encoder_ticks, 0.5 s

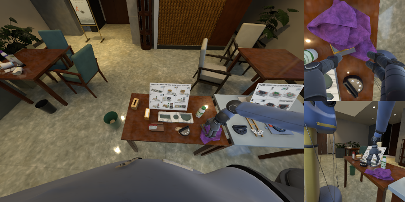R joints 55 71 -92 114 -61 -25 -48, 500 -472 853, 1 -2 -100, -100 8 -1, 70, tips 0 -47 176, 15 45 178, -15 45 178. Torso joints 935. Base. Camera 129 -4 1742, 60 5 -80, 8 -100 -1
2672,2855,1002,3341,1356,1762,1497,70,0,-47,176,15,45,178,-15,45,178,935,0,0,2048

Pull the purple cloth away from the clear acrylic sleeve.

2694,2861,982,3347,1356,1779,1290,70,0,-47,176,15,46,178,-15,46,178,935,0,0,2048
